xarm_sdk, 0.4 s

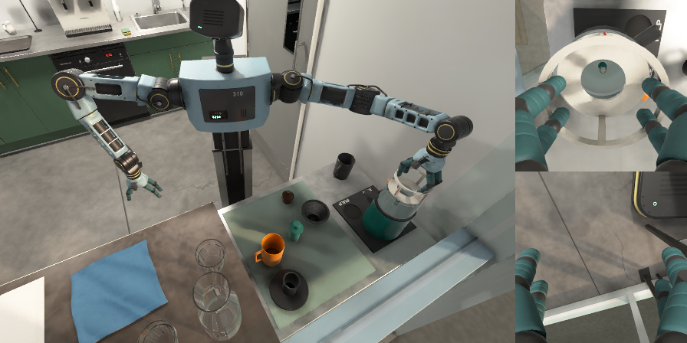R 169 -418 28, 0 0 -100, 0 100 0, 112, tips 19 -66 131, 19 66 131, -19 66 131, -19 -66 131. L 439 611 301, 2 -4 -100, -94 -35 -1, 72, tips 17 47 132, 19 -41 132, -19 -42 132, -19 46 131. Base. Camera 916 -1 965, -66 9 -75, 13 99 1
right.set_servo_cartesian([168.7, -417.8, 28.3, 179.9, 0.0, 179.9])
right.set_gripper_position(850)
right.move_thumb(18.6, -65.9, 131.1)
right.move_index(18.6, 65.9, 131.1)
right.move_middle(-18.6, 65.8, 131.2)
right.move_ring(-18.6, -65.8, 131.2)
left.set_servo_cartesian([439.5, 611.4, 300.6, -179.6, -2.6, -69.3])
left.set_gripper_position(549)
left.move_thumb(17.1, 46.9, 131.9)
left.move_index(18.6, -41.4, 131.8)
left.move_middle(-18.6, -41.9, 131.9)
left.move_ring(-18.6, 46.4, 131.2)
base.move(0.0, 0.0, 0.0)

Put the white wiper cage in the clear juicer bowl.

right.set_servo_cartesian([168.6, -417.5, 28.4, 179.9, 0.0, 179.9])
right.move_thumb(18.6, -65.8, 131.2)
right.move_index(18.6, 65.7, 131.2)
right.move_middle(-18.6, 65.7, 131.2)
right.move_ring(-18.6, -65.7, 131.2)
left.set_servo_cartesian([439.7, 615.3, 294.3, -179.8, -3.7, -68.9])
left.set_gripper_position(850)
left.move_thumb(17.4, 67.5, 126.8)
left.move_index(18.6, -63.9, 127.7)
left.move_middle(-18.6, -63.8, 127.8)
left.move_ring(-18.6, 63.2, 128.1)
base.move(0.0, -0.1, 0.0)
